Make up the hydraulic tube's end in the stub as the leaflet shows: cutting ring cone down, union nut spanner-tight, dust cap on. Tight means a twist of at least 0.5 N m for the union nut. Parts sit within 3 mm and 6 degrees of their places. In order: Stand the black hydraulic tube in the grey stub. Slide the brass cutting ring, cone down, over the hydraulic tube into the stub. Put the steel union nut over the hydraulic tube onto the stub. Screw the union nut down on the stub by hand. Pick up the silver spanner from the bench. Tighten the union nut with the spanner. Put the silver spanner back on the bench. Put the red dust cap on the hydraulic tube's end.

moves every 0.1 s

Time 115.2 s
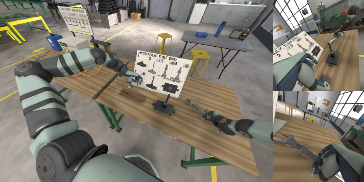C549 R610642318475590536582500557010t514524590i515554592m506538553r491536547e608543245 L498600346521591463413500450025t514487591i513434591m505464562r492466555e409550312 E525549

R485494488500487500500
R486495491501487501500
R488495494501487501500
R489494497500487500500
R489494500500487500500
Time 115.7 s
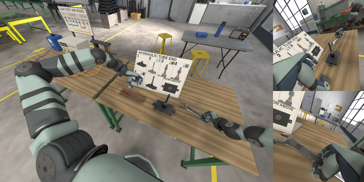C549 R603639315467590529566500575010t514524590i515554592m506538553r491536547e610541239 L498600346521591463413500450025t514487591i513434591m505464562r492466555e409550312 E525549

R490494504500488500500
R492494507500488500500
R493493511500487501500
R494493513500487501500
R495493516501487500500
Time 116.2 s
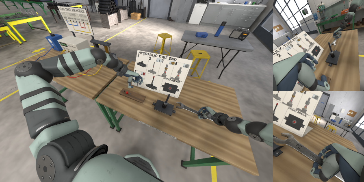C549 R599637320461590520547500588010t514524590i515554592m506538553r491536547e609541240 L498600346521591463413500450025t514487591i513434591m505464562r492466555e409550312 E525549

R495492517501488500500
R496492519500488500500
R496493520500487500500
R497493522500487500500
R497493522500488500500
